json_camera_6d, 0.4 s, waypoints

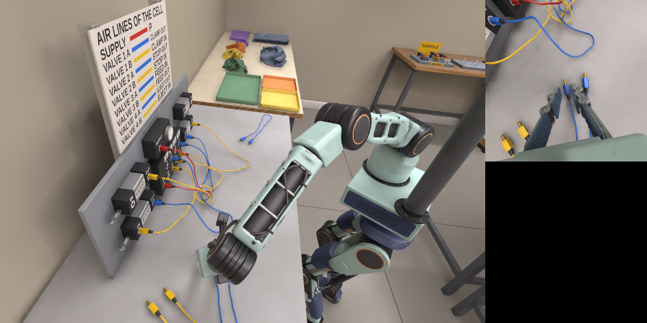R -87 262 715, -24 33 91, 94 -15 31, 25. Base. Camera 692, 8 -78 -62
{"arm": {"position": [-0.087, 0.262, 0.715], "rotation": [-0.239, -0.931, 0.275, 0.940, -0.150, 0.307], "gripper": 0.025}, "base": [0.000, 0.000, 0.000]}

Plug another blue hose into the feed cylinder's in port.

{"arm": {"position": [-0.088, 0.273, 0.724], "rotation": [-0.239, -0.931, 0.276, 0.939, -0.149, 0.309], "gripper": 0.025}, "base": [0.000, 0.000, 0.000]}
